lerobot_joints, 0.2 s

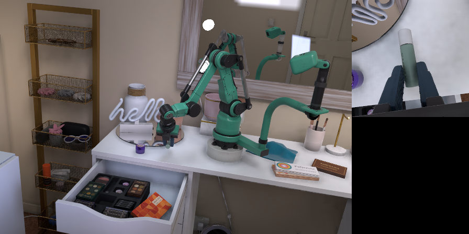R joints 1 24 148 -24 110 -52, 224 -73 812, -36 -37 -86, -72 70 0, 16. Camera 869 862 1324, -55 -77 -34, -83 56 8
{"j1.pos": 1.5, "j2.pos": 24.4, "j3.pos": 148.4, "j4.pos": -23.7, "j5.pos": 110.3, "j6.pos": -51.8, "grip.pos": 22}

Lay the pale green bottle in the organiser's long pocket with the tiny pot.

{"j1.pos": 1.9, "j2.pos": 25.6, "j3.pos": 144.7, "j4.pos": -23.6, "j5.pos": 109.1, "j6.pos": -51.7, "grip.pos": 0}
